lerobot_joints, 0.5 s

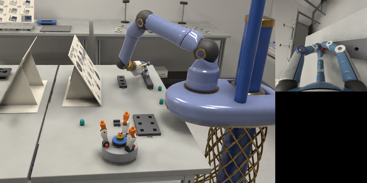R joints 43 69 -11 85 -73 58 -32, 223 -549 863, -64 -63 -44, 31 31 -90, 8, tips 0 -10 147, 12 3 147, -13 4 146. Torso joints 591. Base. Camera 559 1310 1526, -14 -91 -39, -99 14 4
{"j1.pos": 42.9, "j2.pos": 68.6, "j3.pos": -10.7, "j4.pos": 84.9, "j5.pos": -73.4, "j6.pos": 57.5, "j7.pos": -32.2, "grip.pos": 5, "thumb_x.pos": 0.0, "thumb_y.pos": -9.8, "thumb_z.pos": 146.7, "index_x.pos": 12.3, "index_y.pos": 2.5, "index_z.pos": 146.9, "middle_x.pos": -12.6, "middle_y.pos": 4.2, "middle_z.pos": 146.5, "t1.pos": 591.2, "forward.pos": 0.0, "left.pos": 0.0, "turn_left.pos": 0.0}

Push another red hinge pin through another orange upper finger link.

{"j1.pos": 42.7, "j2.pos": 66.6, "j3.pos": -10.9, "j4.pos": 86.2, "j5.pos": -73.3, "j6.pos": 57.5, "j7.pos": -32.9, "grip.pos": 0, "thumb_x.pos": 0.0, "thumb_y.pos": -1.3, "thumb_z.pos": 142.6, "index_x.pos": -0.3, "index_y.pos": -0.4, "index_z.pos": 140.5, "middle_x.pos": -1.7, "middle_y.pos": 0.4, "middle_z.pos": 140.8, "t1.pos": 591.1, "forward.pos": 0.0, "left.pos": 0.0, "turn_left.pos": 0.0}
